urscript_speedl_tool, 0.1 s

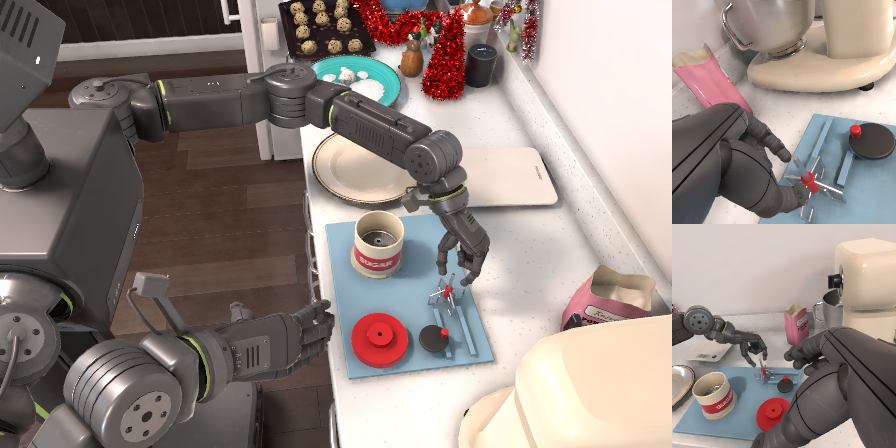R -61 500 296, 6 65 76, 100 -4 -4, 81, tips 13 -10 103, 18 89 104, 3 90 105, -11 90 102, -24 88 86. L 198 704 482, -17 95 -26, -84 0 54, 15, tips 13 -21 105, 13 -59 106, 5 -37 62, -9 -34 55, -18 -33 50. Base. Camera 784, 0 77 64, 100 0 0

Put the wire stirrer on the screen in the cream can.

speedl(in_tool([0.000, 0.000, 0.000, 0.00, 0.00, 0.00]), a=5) # right
rq_move(0) # right
set_thumb([0.000, 0.000, 0.000]) # right
set_index([0.000, 0.000, 0.000]) # right
set_middle([0.000, 0.000, 0.000]) # right
set_ring([0.000, 0.000, 0.000]) # right
set_little([0.000, 0.000, 0.000]) # right
speedl(in_tool([-0.004, -0.002, 0.055, 0.00, 0.00, 0.00]), a=5) # left
rq_move(209) # left
set_thumb([0.000, 0.000, 0.000]) # left
set_index([0.000, 0.000, 0.000]) # left
set_middle([0.000, 0.000, 0.000]) # left
set_ring([0.000, 0.000, 0.000]) # left
set_little([0.000, 0.000, 0.000]) # left
set_base([0.000, 0.000, 0.00])
